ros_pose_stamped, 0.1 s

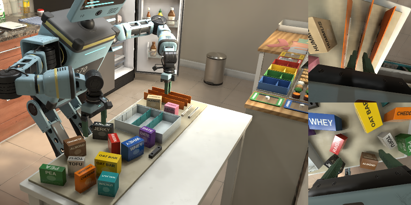R 440 -371 166, 0 0 -100, 0 -100 0, 110. L 438 321 77, 0 0 -100, 0 100 0, 19. Base. Camera 1202 -1352 876, -41 81 -43, 88 47 5
right_pose: {position: {x: 0.4396, y: -0.3706, z: 0.1655}, orientation: {x: 1.000, y: 0.001, z: -0.002, w: 0.001}}
right_gripper: {position: 0.1100}
left_pose: {position: {x: 0.4382, y: 0.3213, z: 0.0766}, orientation: {x: -0.001, y: 1.000, z: 0.002, w: 0.000}}
left_gripper: {position: 0.0185}
base: {forward: 0.0000, left: 0.0000, turn_left: 0.000}

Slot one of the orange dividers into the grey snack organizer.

right_pose: {position: {x: 0.4393, y: -0.3705, z: 0.1658}, orientation: {x: 1.000, y: 0.001, z: -0.002, w: 0.001}}
left_pose: {position: {x: 0.4380, y: 0.3208, z: 0.0526}, orientation: {x: 0.000, y: 1.000, z: 0.002, w: 0.001}}
